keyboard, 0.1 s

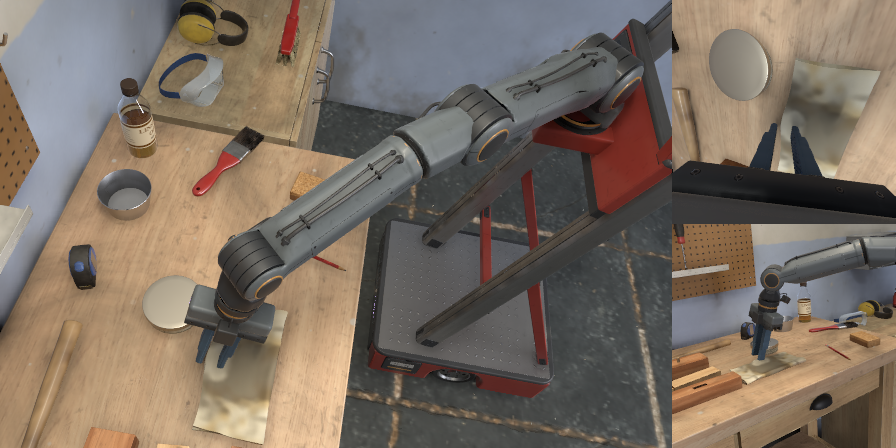R -93 975 371, -24 96 -13, 97 22 -12, 26. Camera 1891, 10 82 56, 99 -13 0

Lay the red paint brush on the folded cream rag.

> r10 w4 i2 e1 j2 z7
